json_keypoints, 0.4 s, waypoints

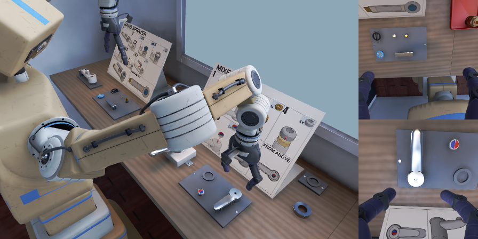R 413 -473 102, 0 0 -100, 0 100 0, 66, tips 0 -41 146, 0 41 146. L 382 147 271, 0 0 -100, 0 -100 0, 126, tips 0 75 146, 0 -74 147. Base. Camera -17 -727 677, 50 61 -62, 77 -64 0
{"right": {"points": [412.8, -473.9, 222.0, 412.5, -516.3, 101.8, 412.5, -430.6, 102.1], "thumb": [0.0, -41.3, 145.9], "index": [0.0, 41.0, 146.4]}, "left": {"points": [382.1, 146.6, 391.0, 381.9, 73.7, 270.9, 381.9, 219.8, 271.1], "thumb": [0.0, 74.6, 146.0], "index": [0.0, -74.1, 146.5]}, "base": [0.0, 0.0, 0.000]}

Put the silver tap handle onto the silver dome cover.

{"right": {"points": [413.1, -478.3, 185.1, 413.2, -521.5, 65.2, 413.2, -435.5, 65.0], "thumb": [0.0, -41.1, 145.9], "index": [0.0, 41.3, 147.1]}, "left": {"points": [382.2, 147.1, 390.7, 381.9, 74.1, 270.7, 381.9, 220.2, 270.8]}, "base": [0.1, -0.2, 0.000]}
